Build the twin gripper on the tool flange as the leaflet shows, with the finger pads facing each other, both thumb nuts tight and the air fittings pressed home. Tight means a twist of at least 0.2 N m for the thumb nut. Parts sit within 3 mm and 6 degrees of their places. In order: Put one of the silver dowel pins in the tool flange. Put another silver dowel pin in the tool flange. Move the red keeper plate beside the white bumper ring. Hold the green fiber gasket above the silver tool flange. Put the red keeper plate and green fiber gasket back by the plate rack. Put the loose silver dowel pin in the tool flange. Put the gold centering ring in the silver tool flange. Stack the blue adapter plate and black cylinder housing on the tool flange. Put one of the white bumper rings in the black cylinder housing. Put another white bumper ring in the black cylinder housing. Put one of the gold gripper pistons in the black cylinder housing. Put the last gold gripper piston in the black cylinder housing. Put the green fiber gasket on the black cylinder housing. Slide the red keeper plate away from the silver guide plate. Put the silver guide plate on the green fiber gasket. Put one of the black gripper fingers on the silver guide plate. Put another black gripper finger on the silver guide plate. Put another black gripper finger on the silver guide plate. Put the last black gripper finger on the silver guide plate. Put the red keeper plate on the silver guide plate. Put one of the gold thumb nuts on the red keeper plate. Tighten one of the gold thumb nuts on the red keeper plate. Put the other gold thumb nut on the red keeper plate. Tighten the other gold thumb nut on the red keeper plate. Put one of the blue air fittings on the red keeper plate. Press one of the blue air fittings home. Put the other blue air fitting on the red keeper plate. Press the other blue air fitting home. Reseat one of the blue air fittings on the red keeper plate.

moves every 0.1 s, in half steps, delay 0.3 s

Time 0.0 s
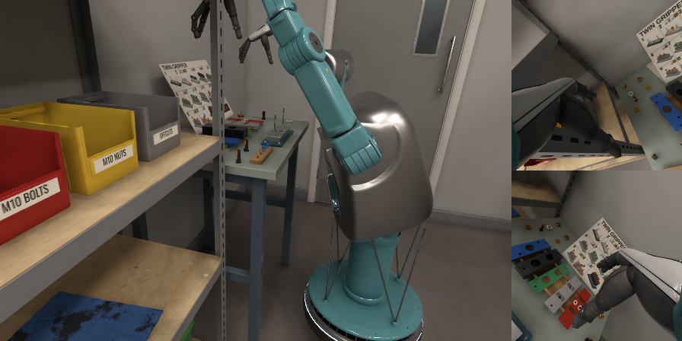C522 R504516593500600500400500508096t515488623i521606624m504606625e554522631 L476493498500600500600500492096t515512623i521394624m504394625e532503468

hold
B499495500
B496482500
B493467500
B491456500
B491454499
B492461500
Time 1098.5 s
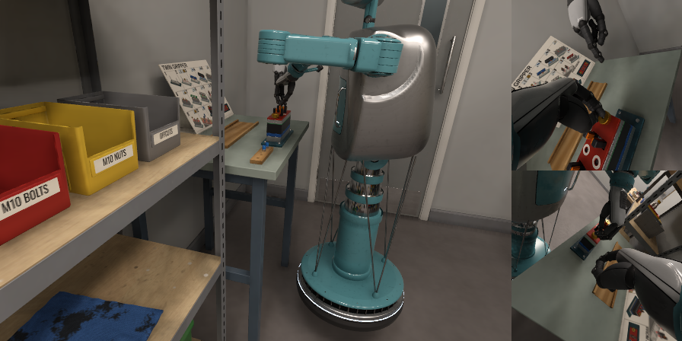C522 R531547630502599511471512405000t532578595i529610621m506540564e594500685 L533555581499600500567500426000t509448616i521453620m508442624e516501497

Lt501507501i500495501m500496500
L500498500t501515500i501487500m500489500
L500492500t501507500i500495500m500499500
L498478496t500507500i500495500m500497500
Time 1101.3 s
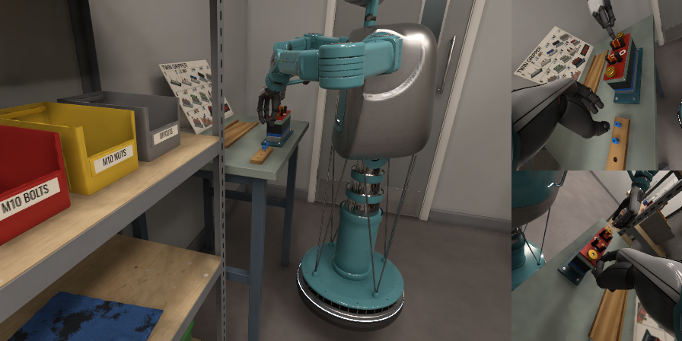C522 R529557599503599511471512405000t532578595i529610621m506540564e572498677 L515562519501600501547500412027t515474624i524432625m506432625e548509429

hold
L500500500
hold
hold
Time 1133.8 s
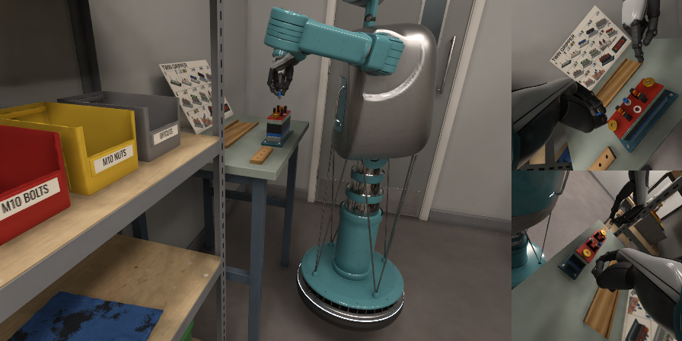C522 R529546606502599512471512405000t532578595i529610621m506540564e578495679 L527539550499600500589501454003t515462624i524446625m506443625e520490470

L509526522
L504518509
Lt499495499i500501500m500504499
hold
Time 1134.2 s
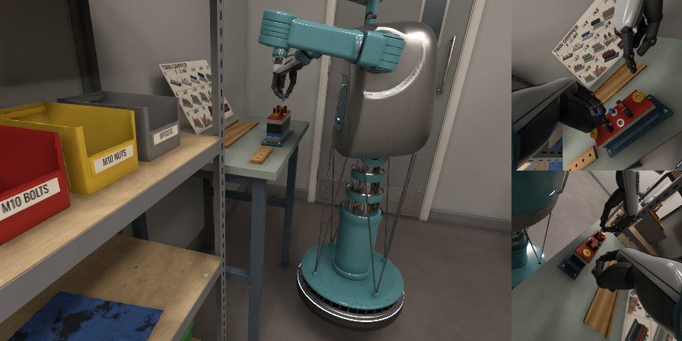C522 R529546607502599511471512405000t532578595i529610621m506540564e578494679 L531544561499600500596501472003t515462624i524446625m506443625e517490491

hold
L500500500i499502499
hold
R498500501
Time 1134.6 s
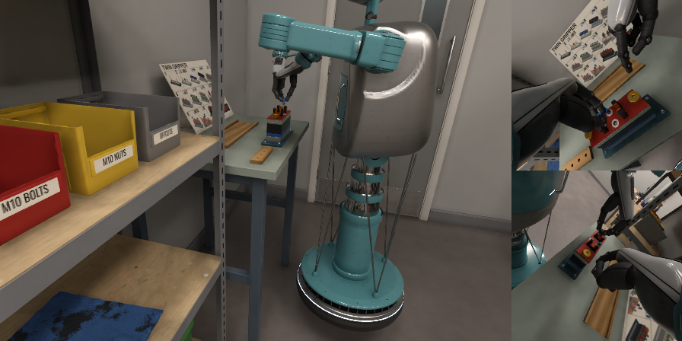C522 R529546607502599511471512405000t532578595i529610621m506540564e578494679 L532546562499600500596501472004t515463624i524446625m506443626e517492493

hold
hold
hold
L502508499499500498500
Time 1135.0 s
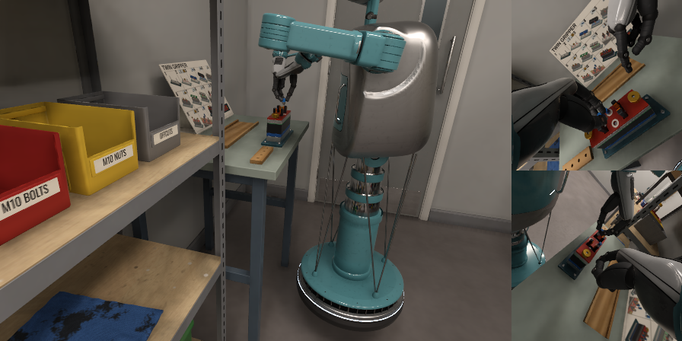C522 R529546607502599511471512405000t532578595i529610621m506540564e578494679 L531547562499600500596501472004t515463624i523446625m506443626e517492493

L502516499500500496500
L502522499
L500524500
L500526500
L500524500
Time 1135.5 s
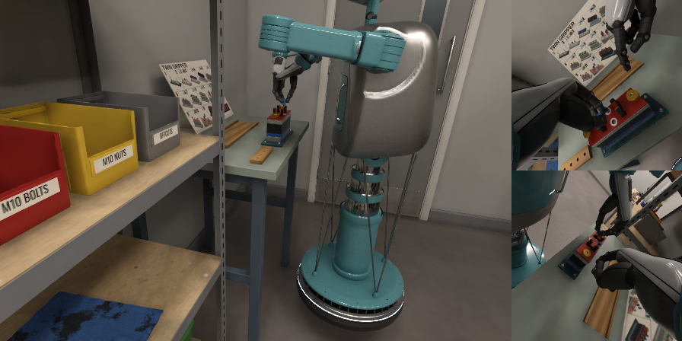C522 R529546607502599511471512405000t532578595i529610621m506540564e578494679 L532549562501600500596499472004t515463624i523446625m506443626e517494493

L500516500
L500510500
hold
L500502500
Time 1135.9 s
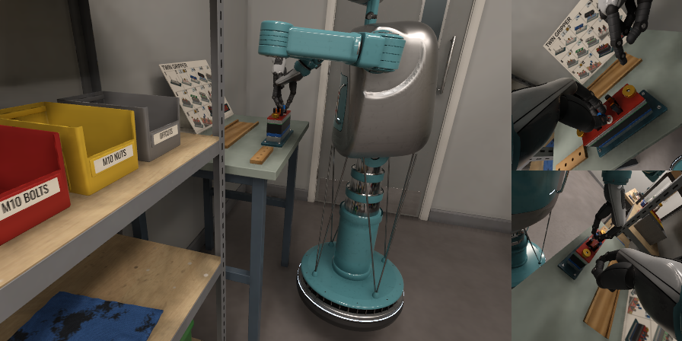C522 R529546607502599511471512405000t532578595i529610621m506540564e578494679 L532554562501600500596499472004t515463624i523446625m506443626e517497493

hold
hold
L500500500
L500502500
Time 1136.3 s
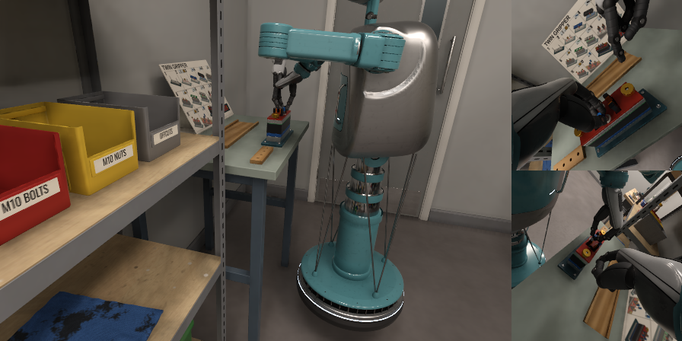C522 R529546607502599511471512405000t532578595i529610621m506540564e578494679 L532555562501600500596499472004t515463624i523446625m506443626e516498493

L500504500
hold
L500502500
L500504500
hold
L500504500
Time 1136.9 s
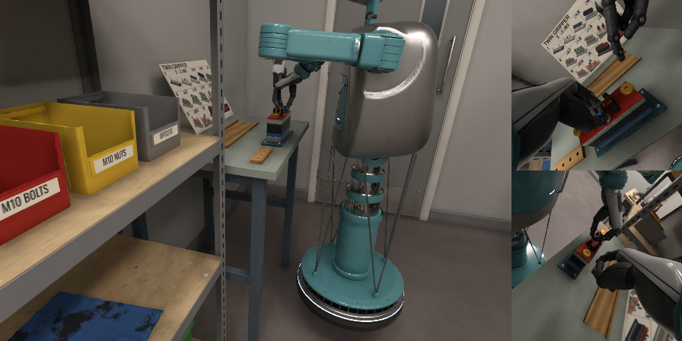C522 R529546607502599511471512405000t532578595i529610621m506540564e578494679 L532556562501600500596499472004t515463624i523446625m506443626e516498493

hold
L500504500t498494498i500501500m500504498
hold
L500504500
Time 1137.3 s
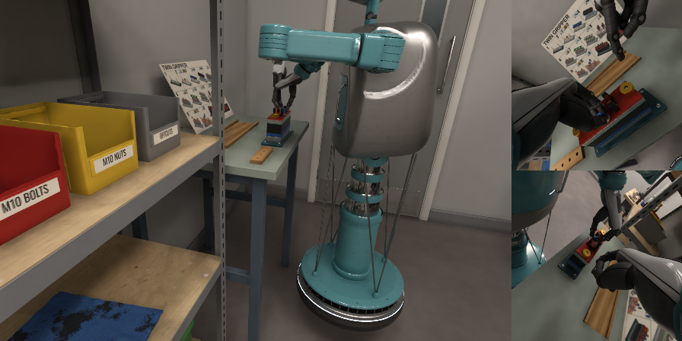C522 R529546607502599511471512405000t532578595i529610621m506540564e578494679 L532556562501600500596499472004t515463624i523446625m506443626e516498493

hold
hold
L500502500t500490496i499504498m500506497
Lt501481492i498508497m500510495
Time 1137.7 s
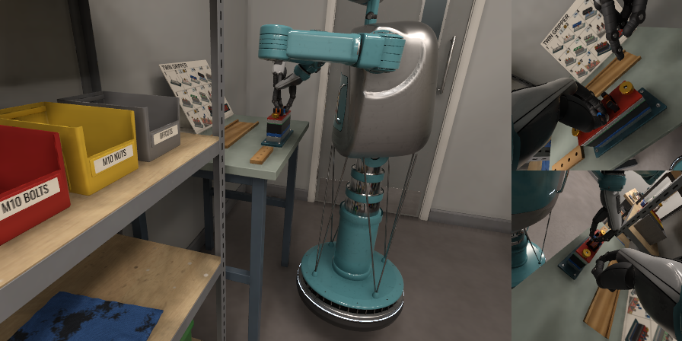C522 R529546607502599511471512405000t532578595i529610621m506540564e578494679 L532557562501600500596499472004t514463624i524446625m506443625e516499493

L500504500t503472487i497512495m499515493
Lm499515492
L500506500
Lm501518490
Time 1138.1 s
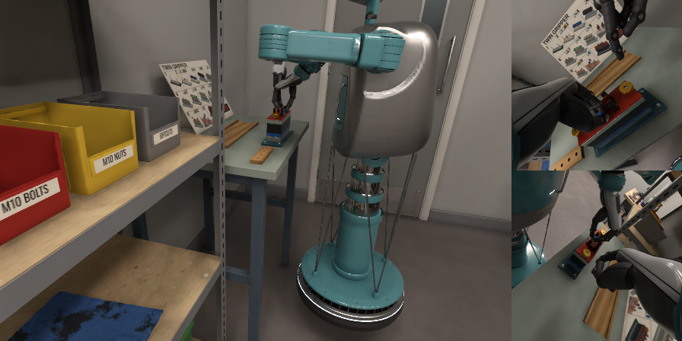C522 R529546607502599511471512405000t532578595i529610621m506540564e578494679 L532557562501600500596499472002t515461624i523447625m506443625e516499493

L501508497t502483492i497511495m502514493
Lt502490495i498508496m502511494
Lt501489494i498509496
hold
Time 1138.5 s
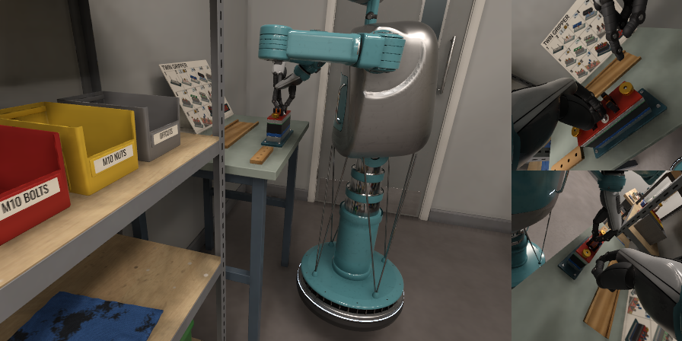C522 R529546607502599511471512405000t532578595i529610621m506540564e578494679 L532557562501600500596499472000t516451620i523449624m504444625e516499493

Lt501488493m500513493
L501510502499500498500t501486493i497510495m500514493
L503512501
L503514501t501485492i496511495
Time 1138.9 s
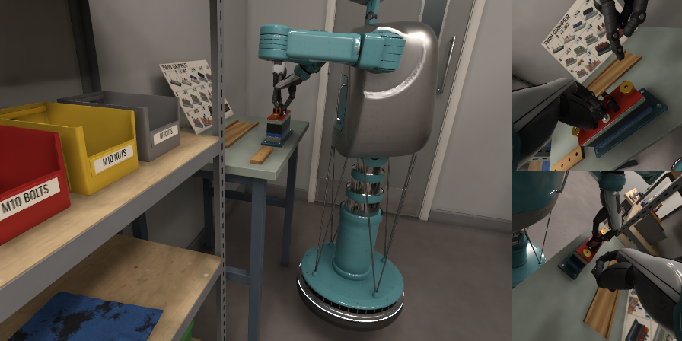C522 R529546607502599511471512405000t532578595i529610621m506540564e578494679 L532557562501600500596499472000t518450620i524449624m506444625e516499493

L503516501
hold
hold
hold
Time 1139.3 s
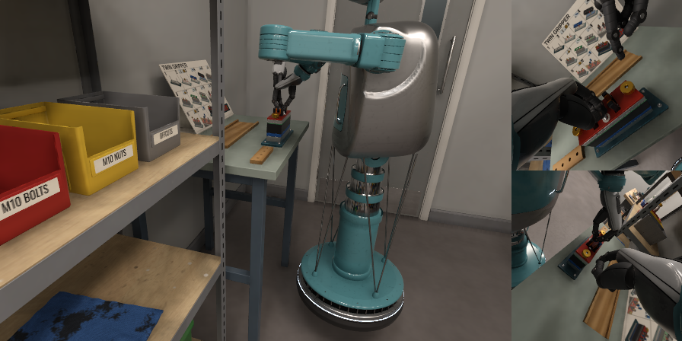C522 R529546606502599511471512405000t532578595i529610621m506540564e578494679 L532557562500600500596500472000t519450620i525449624m507444625e516499493

hold
hold
L504516500
hold
hold
L506516499
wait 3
L507516501
L507514501
Le498500505
hold
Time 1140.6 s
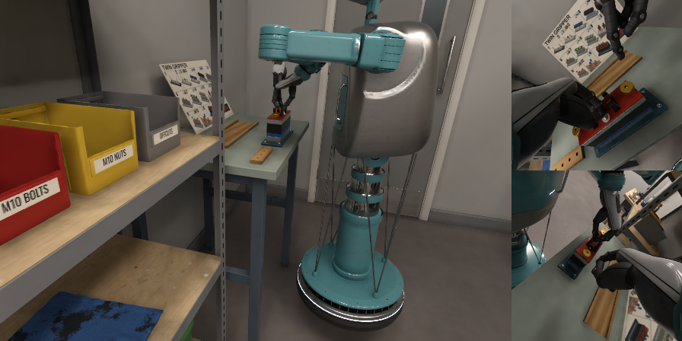C522 R529546607502599511471512405000t532578595i529610621m506540564e578494679 L532557562500600500596500472000t518450620i525448624m507443625e516499493

L508512498
hold
Lm499515492
L507512501
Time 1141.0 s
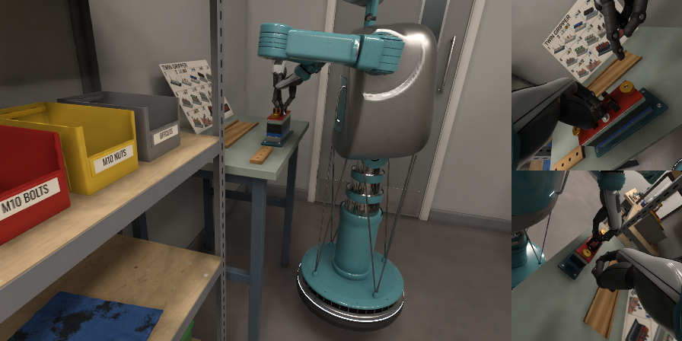C522 R528546607502599511471512405000t532578595i529610621m506540564e578495679 L532557562500600500596500472000t518450619i525448624m507443626e516498494

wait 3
L509512500
hold
L509512500
Lt500492496i496509496m499513493
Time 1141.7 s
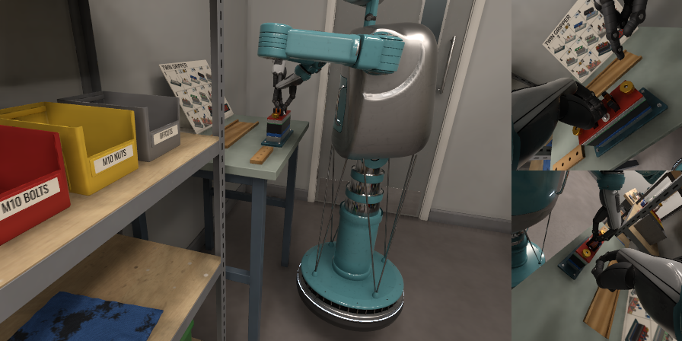C522 R529546607502599511471512405000t532578595i529610621m506540564e578495679 L532557561500600500596500472000t518449619i525448624m507443626e516498494

L509510500t499495498i497508497m499512494
L511510499t500494498
Lt500493496i497509496m499513493
Lt500492496
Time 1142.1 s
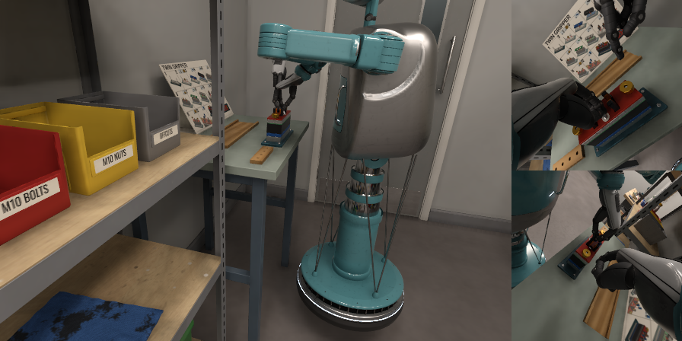C522 R528546607502599511471512405000t532578595i529610621m506540564e578495679 L532557562500600500596500472000t518448619i524448624m507442626e516498494

Li497510496m499514493
Li498509496m500513493
Lt501497499i498507497m501510495
Lt500502501i499504498m501508496
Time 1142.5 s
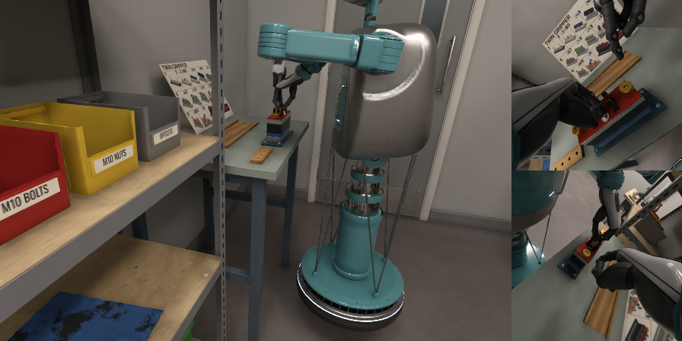C522 R528546607502599511471512405000t532578595i529610621m506540564e578495679 L532557562500600500596500472000t517448619i524448625m505442626e516498494

Lt499506502i499502499m501506497
L510510497
Lt499504502i499503499m500508497
L510510497t500499500i498504498
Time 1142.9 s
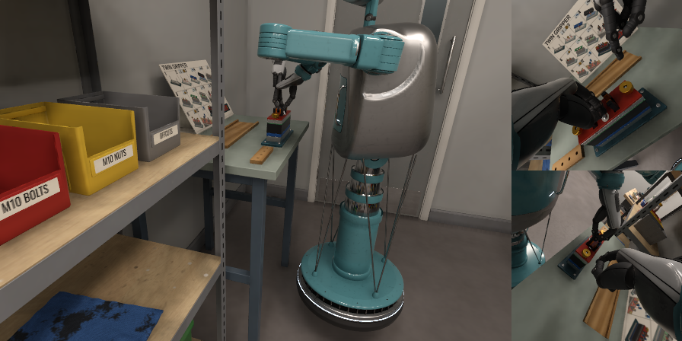C522 R528546607502599511471512405000t532578595i529610621m506540564e578495679 L532557562500600500596500472000t517448619i524448625m506442626e516498494

Lt501497499i498505498m500509496
Lt501496498i498506498m500510496
L512510497
Lt501496499
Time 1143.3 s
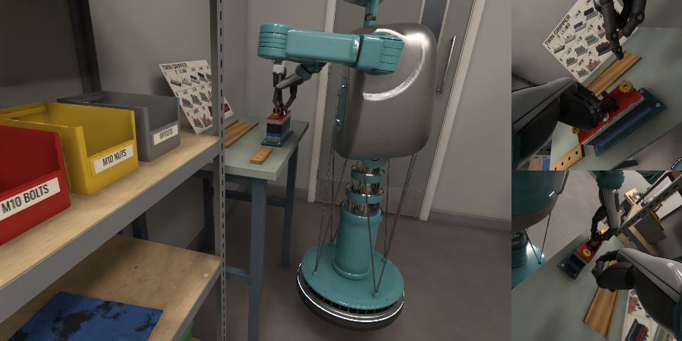C522 R528546607502599511471512405000t532578595i529610621m506540564e578495679 L533557562500600500596500472000t516452621i524447625m506441626e516498494

Lt501496498i498507497m500511495
hold
Lt500502500i499504498m500509496
Lt499508503i499502499m501506497
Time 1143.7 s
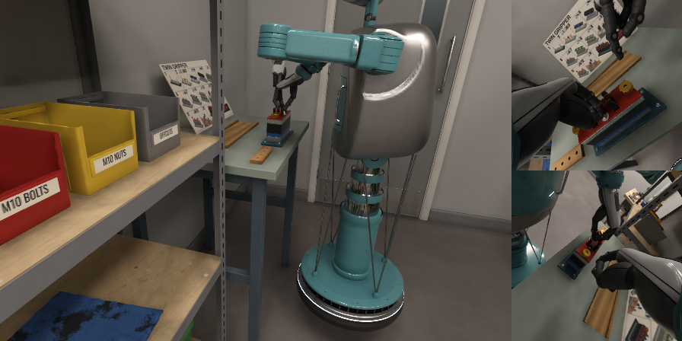C522 R528546607502599511471512405000t532578595i529610621m506540564e578495679 L533556562500600501596500472000t516450620i524447625m506441626e516498494

Lm501506498
Li499502500
Lt500502501i499503499
Lt500499500m500508497
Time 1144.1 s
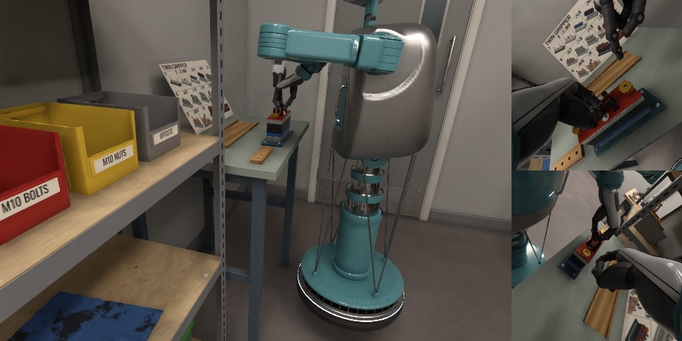C522 R528546607503599511471512405000t532578595i529610621m506540564e578495679 L533557562500600501596500472000t516451620i524447625m506441626e516498494

Li498504499
Lt501497499i498505499m500509497
Lt501497498i498505498m500509496
Lt501496498i498505498m500510496
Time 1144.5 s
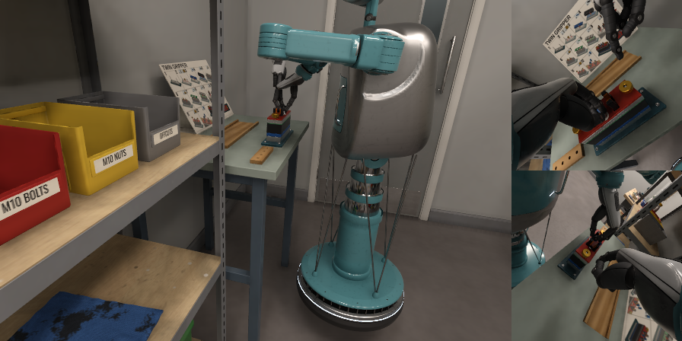C522 R528546607502599511471512405000t532578595i529610621m506540564e578495679 L533556561500600500596500472000t515456622i525446625m506440626e516498494

Lt501496499i498506498
Lt501495499i498506498m500510496
Lt501495498i498507497m500511495
Lt501494497
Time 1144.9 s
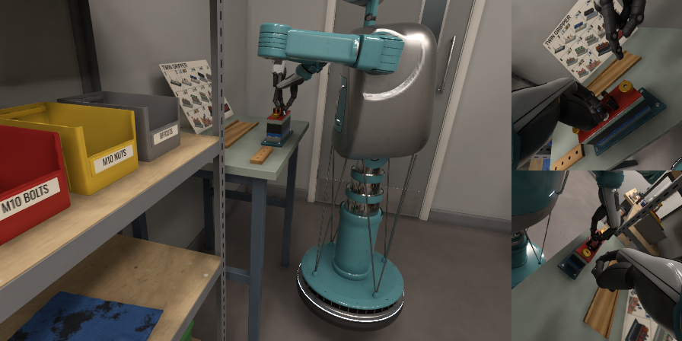C522 R528546607503599511471512405000t532578595i529610621m506540564e578495679 L533556561500600501596500472000t516454621i524446625m506441626e516498494

Lt501494497i498508497m500512495
Lt501493497m500512495
Li497508497
L510510497t502492496i497509496m500513494
